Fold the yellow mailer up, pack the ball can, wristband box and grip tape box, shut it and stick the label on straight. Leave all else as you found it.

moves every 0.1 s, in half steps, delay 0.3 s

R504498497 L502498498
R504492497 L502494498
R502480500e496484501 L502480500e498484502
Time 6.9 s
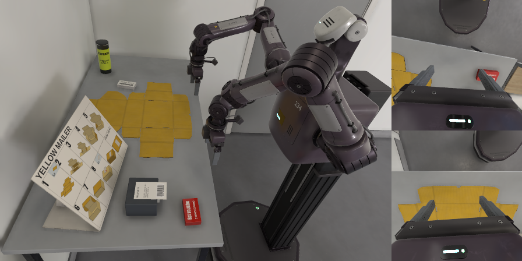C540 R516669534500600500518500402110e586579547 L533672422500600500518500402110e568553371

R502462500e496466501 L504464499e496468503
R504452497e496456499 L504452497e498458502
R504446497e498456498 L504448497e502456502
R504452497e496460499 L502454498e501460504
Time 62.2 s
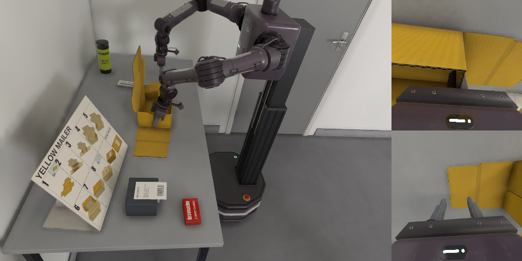C540 R466691606500600503505503400050e519588642 L469705497471596499504500400002e523598444

R501556520
R500540500
R499524496
R499510496
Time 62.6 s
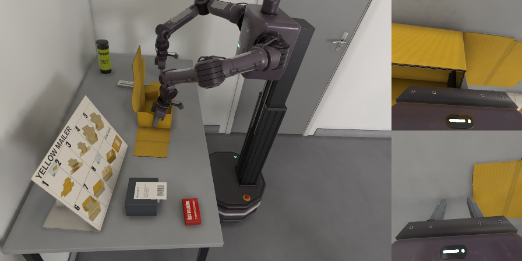C540 R466705621500600503505503400050e522594645 L469705497471596499504500400002e523598444

R500504498
hold
hold
R503504492500502500500
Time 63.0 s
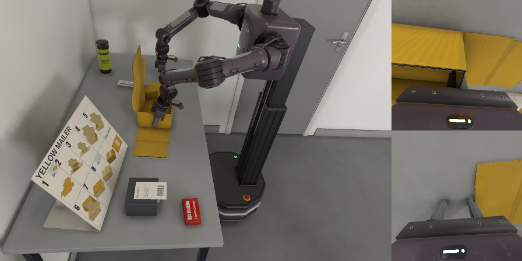C540 R466710621500600504505504400050e521597644 L469705497471596499504500400002e523598444

R506504487500504500500
R510506481500504498500
R510504481500504498500
R508502483
R505496489
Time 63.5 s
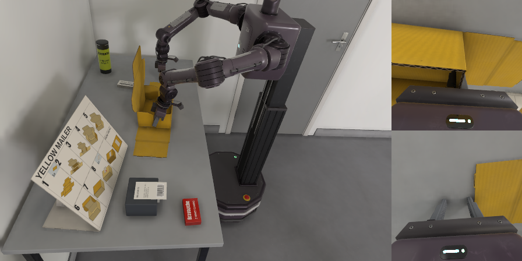C540 R466710621499600503504503400050e521597644 L469705497471596499504500400002e523598444

R503484492496500499500
R503470490490498499500
R502464486488498500500
R501464480486500500500
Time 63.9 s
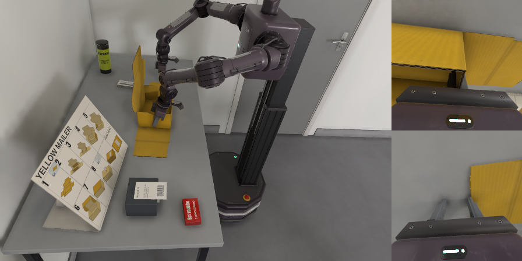C540 R467710619500600503502503400050e521597644 L469705497471596499504500400002e523598444

R502460467476500499500
R502456453464498499500e523490523
R501462433455498498500e520494515
R501474415449498499500
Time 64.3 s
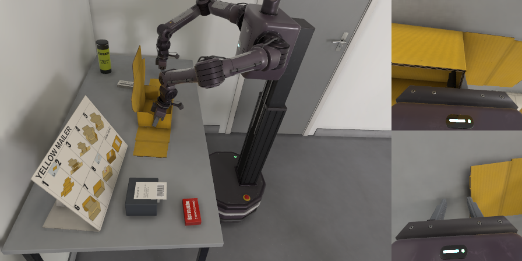C540 R467703618500600496501496400050e524595648 L469705497471596499504500400002e523598444

R502492409454498500500
R500506425462500499500
R500522456482500500500
R500540482504500501500
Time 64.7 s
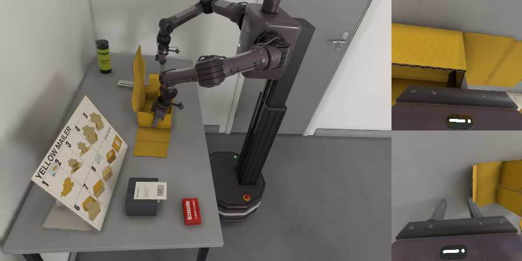C540 R467695606501594465502465406050e529594652 L469705497471596499504500400002e523598444

R499550496524500499500
R500548502534500500500
R500530500524500501500
hold
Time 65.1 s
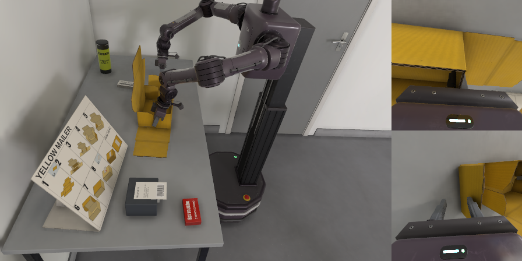C540 R468699596501588452502452412050e528599651 L469705497471596499504500400002e523598444

hold
hold
R502478486484500500500
R504458471467502498525
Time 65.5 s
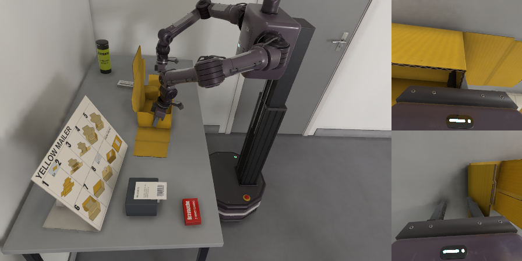C540 R468706596500594467502467406050e524600647 L469705497471596499504500400002e523598445

R503456465460500499500e523498521
R503462459458498500500
R502466453466500499500
R502474451476500499500
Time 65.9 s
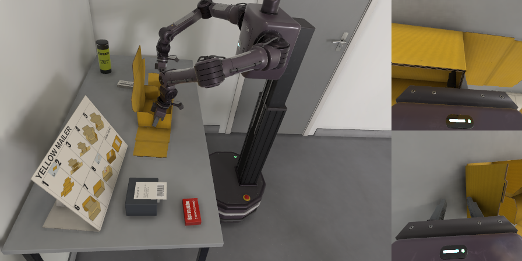C540 R468701594501590456501456410050e527600650 L469705497471596499504500400002e523598444

R501498466484500500500
R502522482488500500500
R502532486492498501500
R501532480496498501500
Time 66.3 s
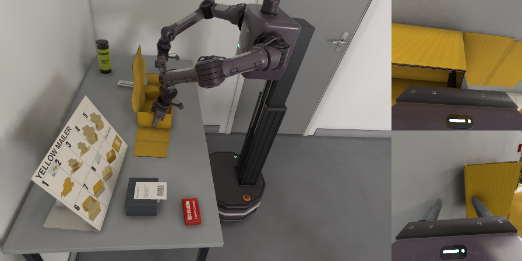C540 R468694585501575434501434425075e530601652 L469705497471596499504500400002e523598444

R501522466
R502514455
R504496451
R504478453
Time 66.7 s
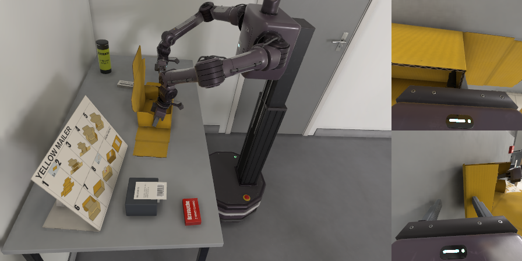C540 R468697583501569428501428431075e530605651 L469705497471596499503500400002e523598444

R504468455514500498500e492478497
R505464459516500500500e487472496
R503466459520500499500
R502472453522500499500
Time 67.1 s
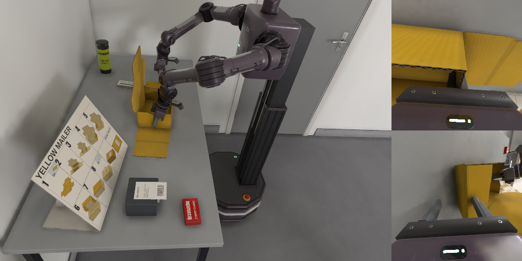C540 R468693576501568427501427432075e529605651 L469705497471596499503500400003e523598444

R499478446524500501500
R499486444524500501495
R499496448524500501500
R500506454524500501500
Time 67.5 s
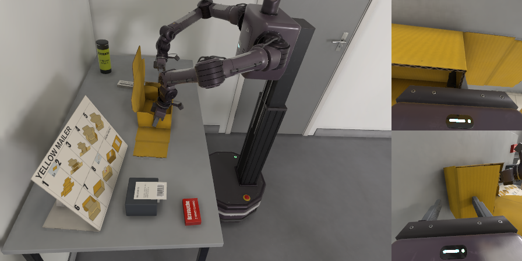C540 R469686566501578437501437422075e526600648 L469705497471596499503500400003e523598444

R500520468534500500500
R500532484546500498500e442482411
R499540492550500499500e444480396
R497546496551500501485e453494389
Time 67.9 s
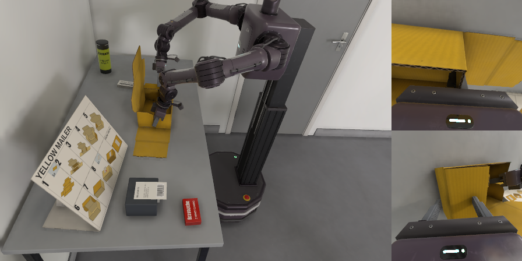C540 R469684555500588452501452412075e517597639 L469705497471596499503500400003e523598444

R500552500542500500500
R500550502528500498482
R501550506512500498500
R502546502500498500500
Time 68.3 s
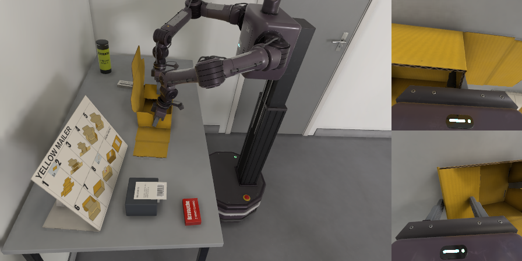C540 R469692553500599487501487401058e506594619 L469705497469595499503500400003e523598444

R503544506
R499540510498500500460
R500524516
R502514514
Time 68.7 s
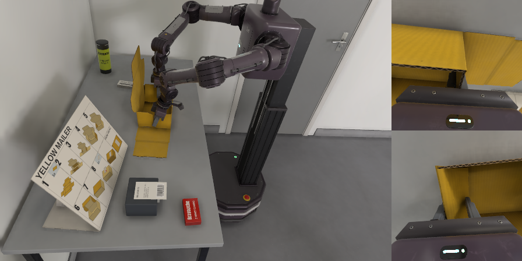C540 R469699555500600501502501400041e504597609 L469705497469595499503500400003e523598444

R501508510
R501506508
R501504508
R501504508
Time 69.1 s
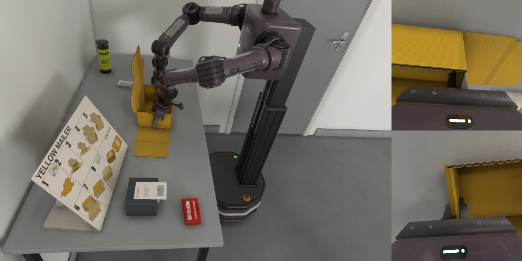C540 R468703559500600500502500400010e505599612 L469705497469595499503500400002e523598444

hold
hold
R501512508500502498509
R501518508
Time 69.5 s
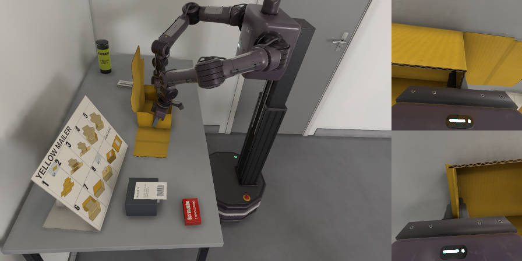C540 R468703559500600500502500400008e505599613 L469705497469595499504500400002e523598444

R501526508
R501532508
R501532510500500498509
R501530508
